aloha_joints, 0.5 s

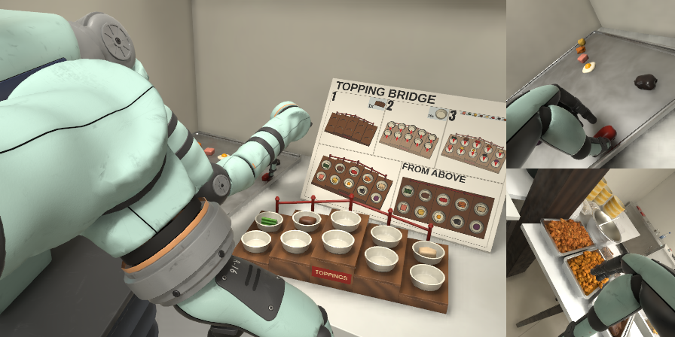R joints 79 83 -64 141 -143 94 -127, 390 -210 284, 0 0 -100, 100 0 0, 81, tips 13 -10 103, 18 89 104, 3 89 105. L joints 29 13 71 83 -19 -114 128, 233 657 27, 8 19 -98, 93 -37 0, 14, tips 13 -21 105, 13 -58 105, 6 -37 62. Torso joints 325. Base. Camera 420 -430 557, -18 89 -43, 98 19 0
[0.514, 0.222, 1.233, 1.454, -0.339, -1.992, 2.230, 0.17, 0.013, -0.021, 0.105, 0.013, -0.058, 0.105, 0.006, -0.037, 0.062, 1.388, 1.454, -1.123, 2.463, -2.495, 1.634, -2.219, 1.00, 0.013, -0.010, 0.103, 0.018, 0.089, 0.104, 0.003, 0.089, 0.105, 0.325, 0.000, 0.000, 0.000]

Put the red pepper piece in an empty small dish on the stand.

[0.501, 0.221, 1.236, 1.446, -0.336, -1.975, 2.230, 0.18, 0.013, -0.021, 0.105, 0.013, -0.058, 0.105, 0.006, -0.037, 0.061, 1.388, 1.454, -1.123, 2.463, -2.495, 1.634, -2.219, 1.00, 0.013, -0.010, 0.103, 0.018, 0.089, 0.104, 0.003, 0.089, 0.105, 0.325, 0.000, 0.000, 0.000]
